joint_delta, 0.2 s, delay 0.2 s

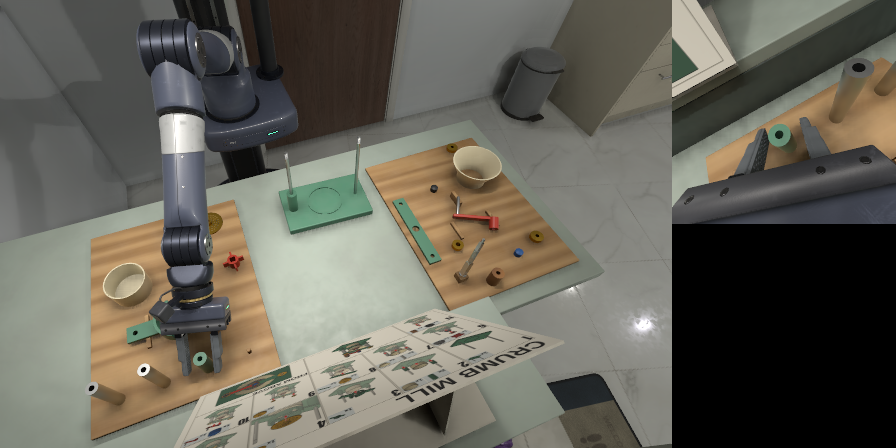R joints 17 65 55 1 13 -1, 785 -220 881, 70 -21 -68, -29 -96 0, 44. Torso joints 495. Base. Camera 1039 -62 1582, -53 22 -82, 38 93 0

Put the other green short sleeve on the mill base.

R499500499497501503495 B500500500
